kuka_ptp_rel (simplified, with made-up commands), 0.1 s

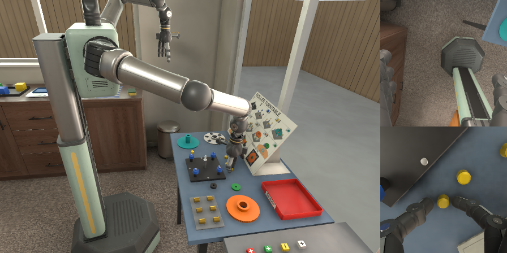R joints 75 42 -99 67 -68 -3 76, 581 -356 20, -1 0 -100, 77 64 -1, 23, tips 0 -22 144, 23 100 132, 0 18 145, -23 99 133. L joints 152 48 -129 123 -79 38 -115, 421 269 415, 0 0 -100, 0 -100 0, 126, tips 0 76 145, 23 -74 147, 0 -74 147, -23 -74 147. Torso joints 803. Base. Camera 91 -1064 696, 31 82 -48, 94 -34 4

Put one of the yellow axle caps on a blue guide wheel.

R: PTP_REL {A1 -0.05, A2 -0.12, A3 -0.03, A4 -0.25, A5 0.06, A6 0.07, A7 -0.11}
R: GRIP(22.0)
R: SET_index({index_x 0.0, index_y 1.0, index_z -0.8})
R: SET_ring({ring_x 0.0, ring_y -0.4, ring_z 1.0})
L: PTP_REL {A1 -0.04, A2 -0.05, A3 -0.01, A4 -0.06, A5 0.02, A6 0.00, A7 -0.02}
